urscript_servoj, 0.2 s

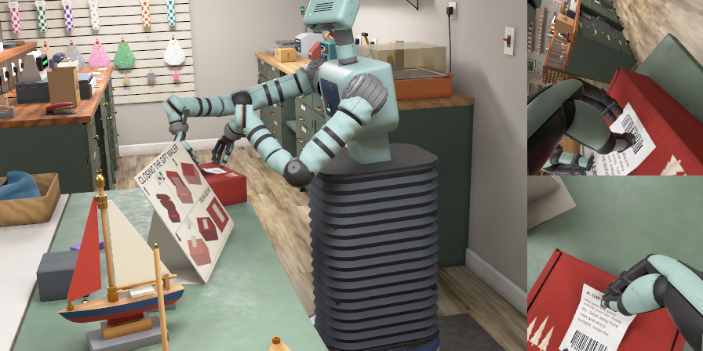R joints 77 25 -44 54 116 -107 72, 590 -37 126, -67 31 -68, 74 23 -63, 0, tips 14 36 105, 18 44 105, 4 44 105. L joints 51 13 -37 106 61 -97 14, 503 -61 113, 34 5 -94, -29 96 -5, 28, tips 13 -19 104, 18 -60 105, 3 -60 105. Torso joints 232. Base. Camera 793 2132 664, -19 -95 -26, -98 21 -4
servoj([1.3518, 0.4446, -0.7660, 0.9444, 2.0228, -1.8719, 1.2621]) # right
rq_move(255) # right
set_thumb([0.014, 0.036, 0.105]) # right
set_index([0.018, 0.044, 0.105]) # right
set_middle([0.004, 0.044, 0.105]) # right
servoj([0.8903, 0.2192, -0.6464, 1.8418, 1.0597, -1.6885, 0.2453]) # left
rq_move(166) # left
set_thumb([0.013, -0.019, 0.104]) # left
set_index([0.018, -0.060, 0.105]) # left
set_middle([0.003, -0.060, 0.105]) # left
set_torso([0.232])
set_base([0.000, 0.000, 0.0000])

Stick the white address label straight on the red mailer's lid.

servoj([1.3523, 0.4441, -0.7655, 0.9426, 2.0219, -1.8715, 1.2594]) # right
set_thumb([0.015, 0.047, 0.100]) # right
set_index([0.017, 0.036, 0.102]) # right
set_middle([0.004, 0.040, 0.103]) # right
servoj([0.8784, 0.2266, -0.6453, 1.8290, 1.0494, -1.6589, 0.2172]) # left
set_thumb([0.013, -0.018, 0.104]) # left
set_middle([0.003, -0.059, 0.105]) # left
set_base([0.000, 0.000, -0.0004])
